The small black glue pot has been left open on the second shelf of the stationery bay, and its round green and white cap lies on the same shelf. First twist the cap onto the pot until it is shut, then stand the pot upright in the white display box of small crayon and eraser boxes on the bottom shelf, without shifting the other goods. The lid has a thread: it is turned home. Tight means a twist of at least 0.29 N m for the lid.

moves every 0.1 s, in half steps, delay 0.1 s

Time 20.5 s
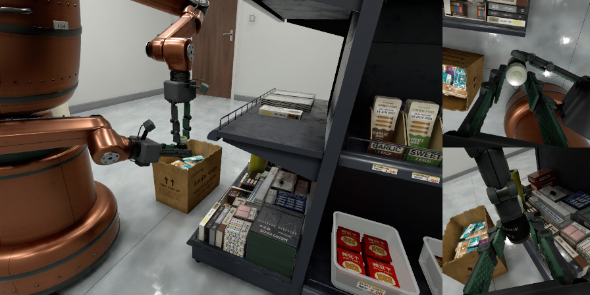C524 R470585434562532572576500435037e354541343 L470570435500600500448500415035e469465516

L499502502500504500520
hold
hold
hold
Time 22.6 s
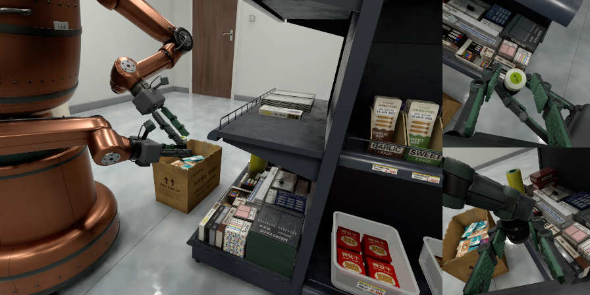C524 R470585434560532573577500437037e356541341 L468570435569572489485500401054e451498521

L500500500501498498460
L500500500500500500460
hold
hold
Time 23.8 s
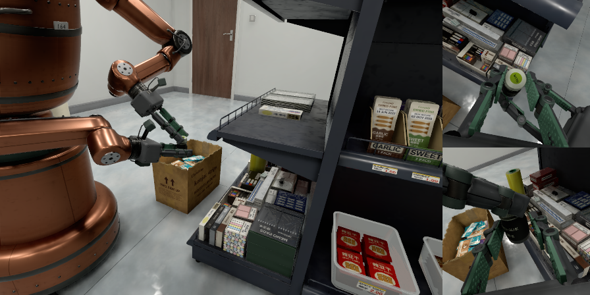C524 R469585434560532573577500437057e356541341 L468570435571570490486500401035e451500521

hold
R494496492
R482490479
R468482461 L506502508
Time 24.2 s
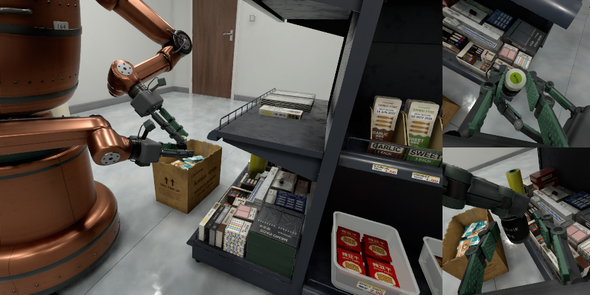C524 R469584434560532573577500437064e355541340 L468570435571570490486500401035e451500521

R454476446 L517508523501496498500
R453474445 L531520541500494500500
R457478452 L545534555500492500500
R471484469 L554550566500492500500
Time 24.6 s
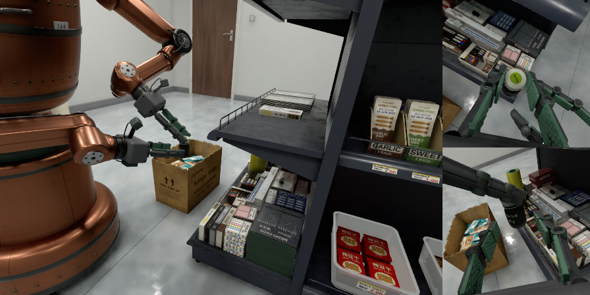C524 R461580424560532573577500436064e344540331 L472573440571569492489500401035e450497525

L557566566500492500500
R497498495 L552582559500494500500
L547596549500494500500e492510501
L539604540e492526488
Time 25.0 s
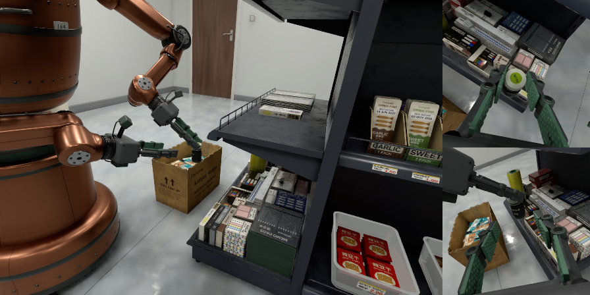C524 R458579421560532573577500436064e343539329 L482586451572569496494500400035e448495528

Re507496492 L535606530500496500500e492534479
L530608529
L529608528499496502500
L527606529500496503500
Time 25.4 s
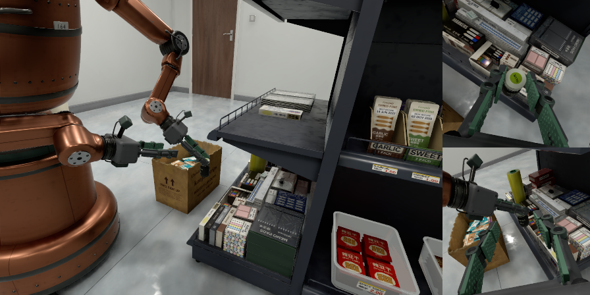C524 R458579421560532573577500437064e343539328 L489604457573569497496500400035e446501525

R500500500 L526598528499496502500
L521582524
L515562519500498500500
L511538509
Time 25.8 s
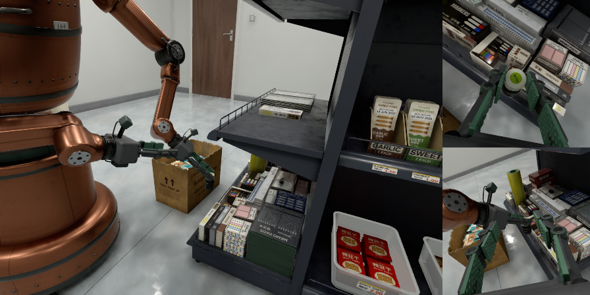C524 R458579421560532573577500437064e343539328 L494625463572569499499500400035e442511518

hold
L500504500
hold
hold
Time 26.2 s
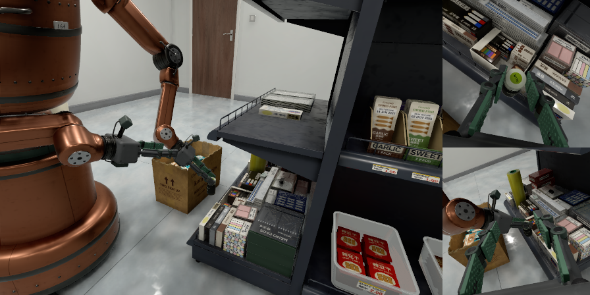C524 R458579421560532573577500437064e343539328 L495628463572569499499500400035e441513517

L520504507500504500500e511492496
L539510513500508500500
L559514520500510500500
L564516521502512501500
L568516525500514500500
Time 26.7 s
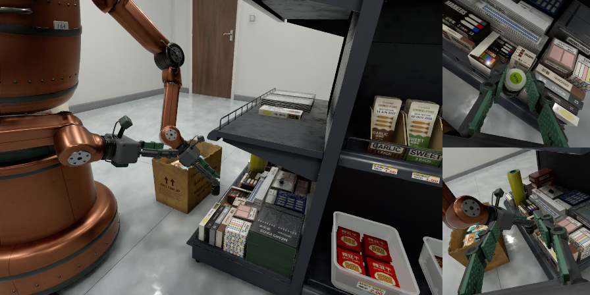C524 R458579421560532573577500437064e343539328 L501630465572569497495500400035e443512516

L567518524500516500500
L557526523499514502500
L544536517499510502500
L525548511
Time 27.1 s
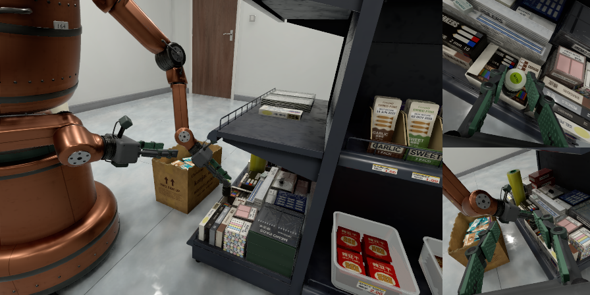C524 R458579421560532573577500437064e343539328 L514634470572569490486500401035e445512514

L507554504502502501500
L500554500
L498552499
L501544498
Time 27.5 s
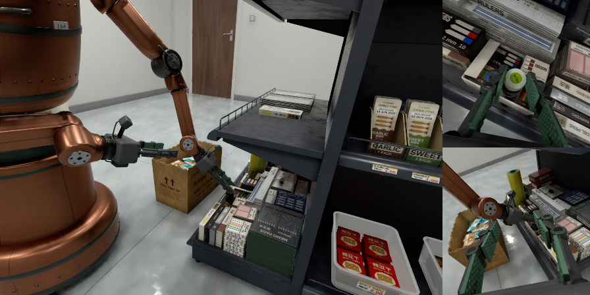C524 R458579421560532573577500437064e343539328 L517645471571569488483500401035e440521503

L501534498
L500524500
L499520502
hold
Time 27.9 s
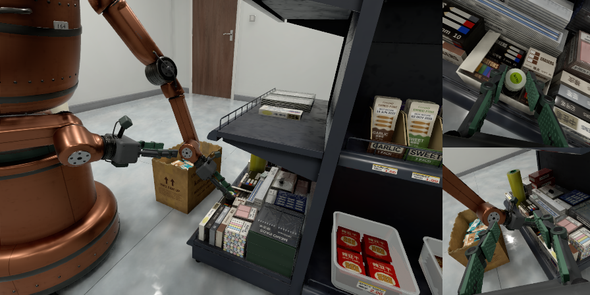C524 R458579421560532573577500437064e343539328 L517651471571570488483500401035e438526495

hold
hold
L500500500500500500514
L500500500500500500512
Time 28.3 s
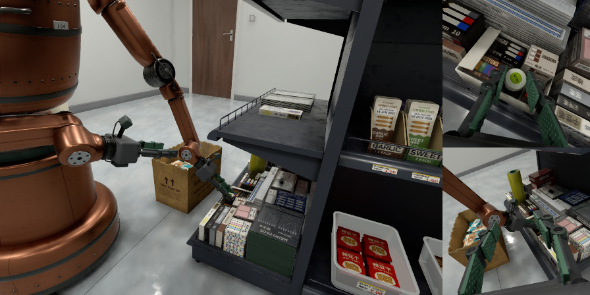C524 R458579421560532573577500437064e343539328 L517652471571570488484500401035e437527494

hold
hold
L497498500
L486486501
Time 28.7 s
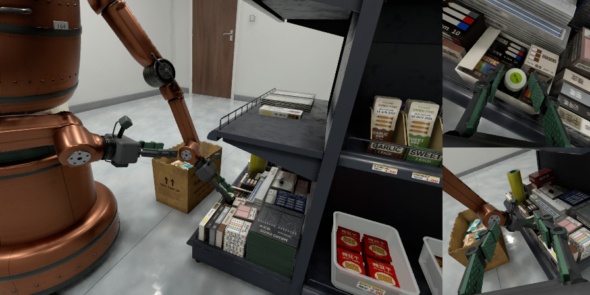C524 R458579421560532573577500437064e343539328 L517652471571570488484500401047e437527494

L470468503500500500523
L457442507e516450602
L447424506e517438608
L440416511e515434601
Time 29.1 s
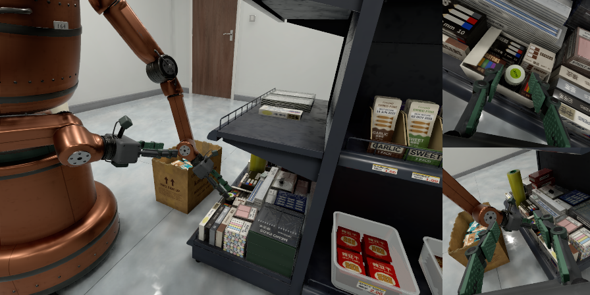C524 R458579421560532573577500437064e343539328 L511645472570570489484500401056e439519510

L440418511e508438587
L450432509e504450565
L463450505
L480470501
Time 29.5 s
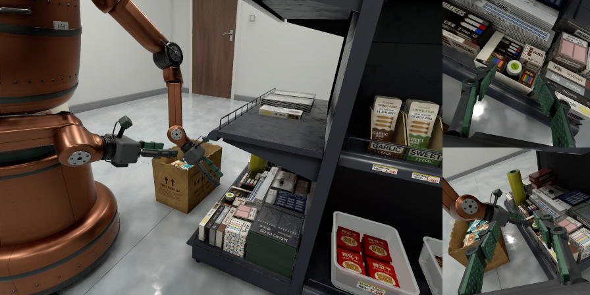C524 R458579421560532573577500437064e343539328 L500632474570570489484500401070e441508523

hold
hold
hold
hold
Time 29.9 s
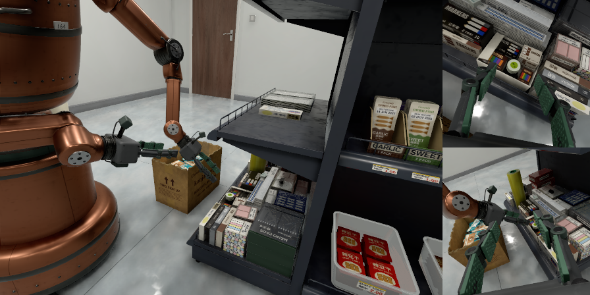C524 R458579421560532573577500437064e343539328 L499629474571570488484500401070e441507525

hold
hold
hold
hold
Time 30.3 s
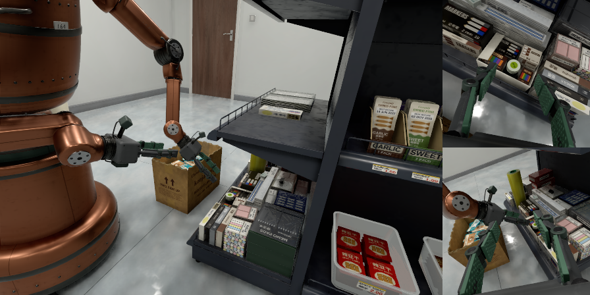C524 R458579421560532573577500437064e343539328 L499629474571570488484500401070e440507525

hold
hold
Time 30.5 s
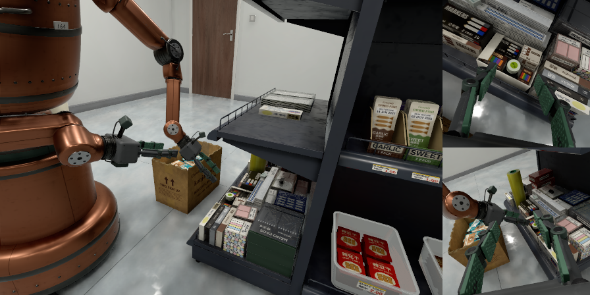C524 R458579421560532573577500437064e343539328 L499629474571570488484500401070e440507525

L500498500
done
